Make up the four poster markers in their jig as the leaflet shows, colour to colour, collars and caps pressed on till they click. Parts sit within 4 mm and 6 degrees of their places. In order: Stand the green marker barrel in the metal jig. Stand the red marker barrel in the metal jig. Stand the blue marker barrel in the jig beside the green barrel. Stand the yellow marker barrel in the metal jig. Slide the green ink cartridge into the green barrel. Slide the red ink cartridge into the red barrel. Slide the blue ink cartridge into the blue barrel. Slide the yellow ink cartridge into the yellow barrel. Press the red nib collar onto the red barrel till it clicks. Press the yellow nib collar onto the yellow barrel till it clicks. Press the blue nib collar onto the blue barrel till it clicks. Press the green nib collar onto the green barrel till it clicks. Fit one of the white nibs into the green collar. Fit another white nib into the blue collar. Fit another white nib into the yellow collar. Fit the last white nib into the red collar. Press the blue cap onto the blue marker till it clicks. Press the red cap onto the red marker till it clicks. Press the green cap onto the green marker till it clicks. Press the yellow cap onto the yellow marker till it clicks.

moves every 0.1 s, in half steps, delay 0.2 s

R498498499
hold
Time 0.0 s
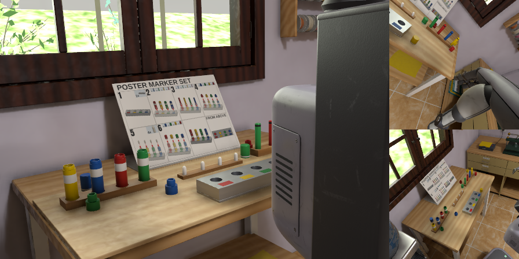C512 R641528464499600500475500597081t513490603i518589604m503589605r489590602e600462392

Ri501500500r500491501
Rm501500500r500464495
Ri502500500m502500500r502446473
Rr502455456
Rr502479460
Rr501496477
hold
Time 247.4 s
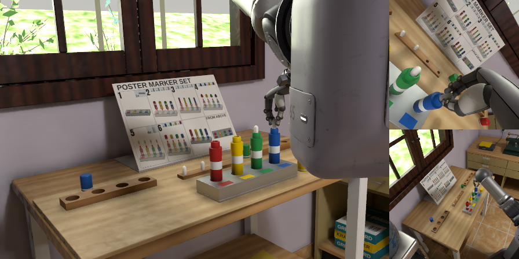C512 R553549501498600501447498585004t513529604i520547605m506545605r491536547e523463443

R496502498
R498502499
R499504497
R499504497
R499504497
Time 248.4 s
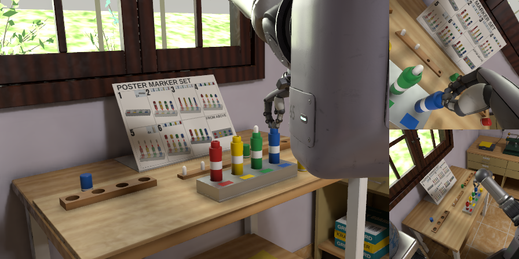C512 R553551501498600501447498585004t513529604i520547605m506544605r491536547e523464443

R498498499
hold
hold
hold
hold
hold
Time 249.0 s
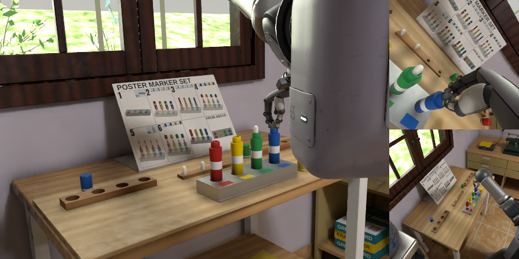C512 R553551501498600501447498585004t513529604i520547605m506544605r491536547e523464443

Rt501506498i499496498m499499499
Rt500501500i500499500m500499500
Rt500499500i500501500m500501500
Rt500497500i500502500m501503500
Rt500497500i500504500m500504500
Rt500495500i500507500m500508500r500500501
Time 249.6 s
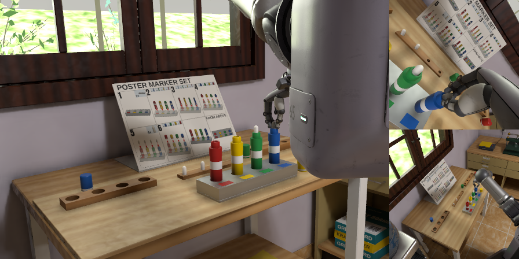C512 R553551501498600501447498585006t513528604i520548606m505545605r491536547e523464443

Rt500491500i500511500m500513500r500499504
Rt500494500r500498505
Rr500498506
R499498497
Rr500500503
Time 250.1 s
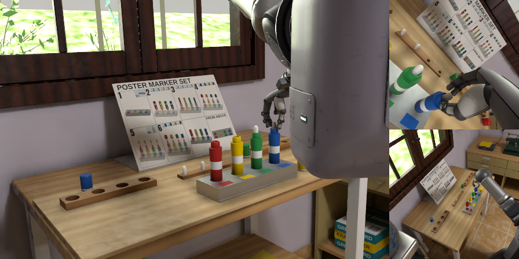C512 R553551501498600501447498585022t513521604i520556606m506555605r491535549e523464443

Rr500500502
hold
hold
R498486499
R498474499
R494458499
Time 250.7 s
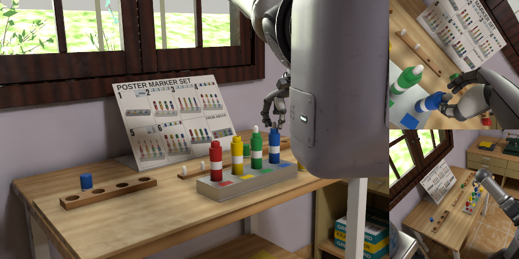C512 R553551501498600501447498585028t513519604i520560606m506560605r491534555e523464443

R482450500
R454462505
R426484511501502498500
R406502516498504499500
R398506519
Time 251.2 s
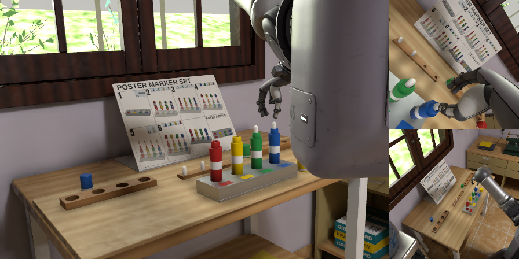C512 R550543501498600501447498585028t513519604i520560606m506560605r491534555e520460440

R396506522498504499500
R396504522
R399504520501504498500
R403506517
R402510514500504500500
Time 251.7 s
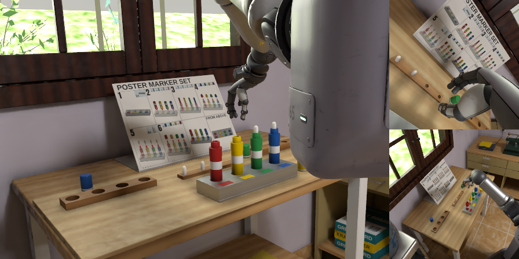C512 R527545506499600500449499586028t513519604i520560606m506560605r491534555e513458436

R405520513
R415540512500504500500e475532505
R433562512
R457580509
R479588505500502500500
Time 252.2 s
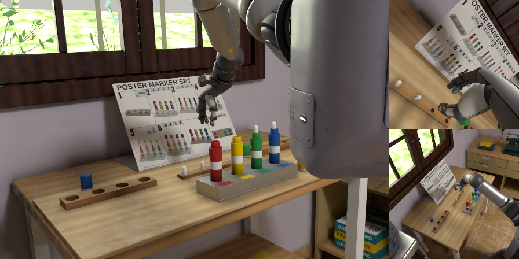C512 R508548509499600500451500587028t513519604i520560606m506560605r491534555e506460433

R495584502
R500576500
R501562498
R499548497
R499536497
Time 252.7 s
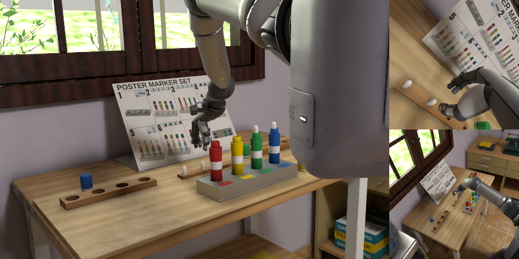C512 R503566511500600500453500588028t513519604i520560606m506560605r491534555e507471439

R498524499
R500514500
hold
R501500498
hold
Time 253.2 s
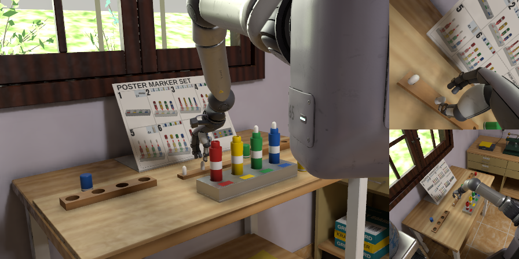C512 R502575511500600500452500588028t513519604i520560606m506560605r491534555e509476442

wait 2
R501506498t500502500i500498500
R502514496t500506499i499496499m499498500r500500499
R504520497t500501500i500498500m499500500r500500501
R502524496t500504499i500497499m500498499r500500499
R502520496t500499500i501500500m500500501r500500501
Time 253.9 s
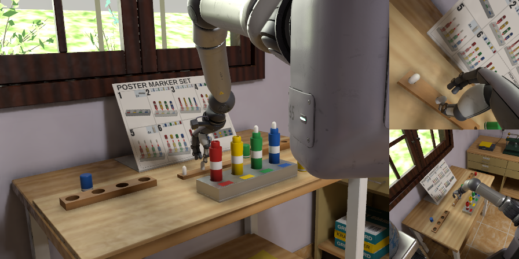C512 R503576511499600500453500588026t513521604i520558605m506560605r491534555e510477443

R502516496t500504500i500498500m500498500r500500499
Rt500507499i499497500m500496500r500500497
R501504498t500498501i500501500m500500501r500500501
Rm500501500r500500501
hold
